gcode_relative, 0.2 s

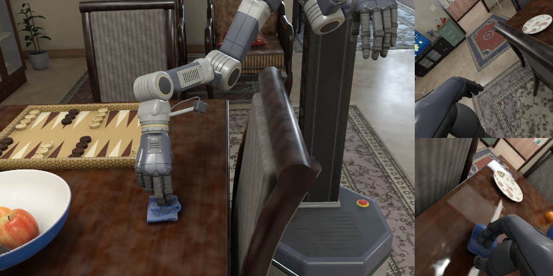R 564 -491 775, -4 0 -100, 100 6 -4, 20, tips 15 30 125, 24 65 125, 6 65 125, -10 40 66, -21 39 59. L 424 -61 1057, 0 0 -100, -100 0 0, 96, tips 15 12 123, 21 -106 124, 4 -106 125, -13 -107 122, -28 -104 102. Camera 1323 -343 1316, -88 -6 -47, -4 100 -5

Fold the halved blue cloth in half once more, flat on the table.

T1 G91 G1 X0.0 Y0.0 Z0.0 A0.0 B0.0 C0.0 S20.9
T1 M100 (middle) 1.0 -0.2 0.7
